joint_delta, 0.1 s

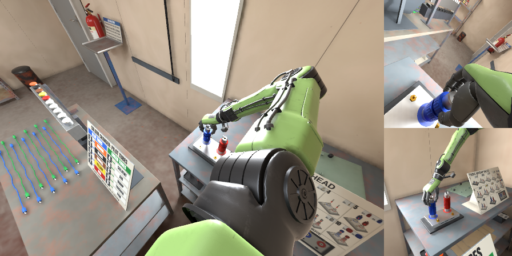R joints -52 88 87 5 79, 354 -532 976, 2 -5 -100, 99 15 1, 39, tips 14 19 124, 24 72 125, 6 73 125, -10 41 58. Torso joints 882. Base. Head -52 50. Camera 97 -60 1633, 40 -51 -77, -79 -61 0

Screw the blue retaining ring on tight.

R495502510461581485t502510498i499495499m500494498r500501498 B500500500
